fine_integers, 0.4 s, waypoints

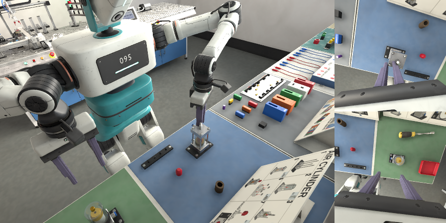R 304 -288 233, 0 0 -100, -8 -100 0, 71. L 363 158 134, 0 -1 -100, 32 -95 0, 16. Base. Camera 696 -318 684, -57 51 -65, 71 70 -7
30425,-28799,23328,-31385,1310,10,7147,36278,15839,13420,30957,5067,-78,1624,0,0,0

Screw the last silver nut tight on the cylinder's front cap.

30417,-28818,23346,-31383,1298,20,7147,36275,15853,13401,25815,17833,-27,1624,-5,-3,0
